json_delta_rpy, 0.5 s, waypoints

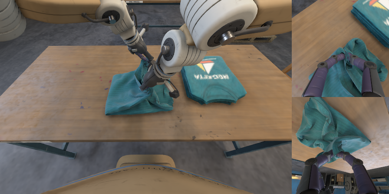R 388 -4 155, 36 30 -88, -64 77 1, 0, tips 0 -21 145, 0 -4 143. L 571 0 154, 40 -31 -87, -62 -79 0, 1, tips 0 22 144, 0 4 142. Base. Head 0 54. Camera 103 -3 482, 59 0 -81, 0 -100 0

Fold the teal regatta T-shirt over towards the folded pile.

{"right": {"position": {"x": 0.0, "y": 1.8, "z": 0.0}, "rotation": {"roll": -0.2, "pitch": 0.0, "yaw": 0.0}, "thumb": {"thumb_x": 0.0, "thumb_y": 22.3, "thumb_z": -9.7}, "index": {"index_x": 0.0, "index_y": -26.2, "index_z": -19.1}}, "left": {"position": {"x": 0.1, "y": 1.8, "z": 0.0}, "grip": 0.00, "thumb": {"thumb_x": 0.0, "thumb_y": -20.7, "thumb_z": -8.3}, "index": {"index_x": 0.0, "index_y": 24.2, "index_z": -17.7}}, "base": {"forward": 0.3, "left": -33.4, "turn_left": 0.0}}
